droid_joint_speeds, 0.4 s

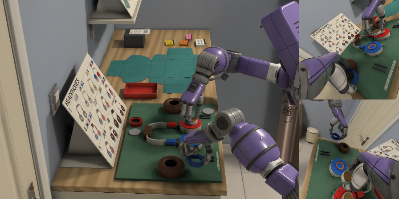R joints 121 34 -67 106 84 -74 19, 513 -1 92, 2 3 -100, 60 80 4, 33, tips 15 22 124, 24 70 125, 6 70 125, -10 42 56. L joints 106 69 -49 116 85 -78 16, 500 242 86, 4 -2 -100, -88 48 -4, 47, tips 15 -15 124, 24 -76 125, 6 -77 125, -10 -43 56. Torso joints 356. Base. Camera 537 1467 988, 8 -87 -48, -100 -8 -3

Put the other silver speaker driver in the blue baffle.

[0.02, -0.31, -0.11, -0.08, -0.29, -0.01, 0.39, 0.81, 0.000, 0.000, 0.000, 0.000, 0.000, 0.000, 0.000, 0.000, 0.000, 0.000, 0.000, 0.000, 0.05, -0.02, -0.02, 0.13, -0.27, -0.16, 0.54, 0.67, 0.000, 0.000, 0.000, 0.000, 0.000, 0.000, 0.000, 0.000, 0.000, 0.000, 0.000, 0.000, 0.000, 0.000, 0.000, 0.000]
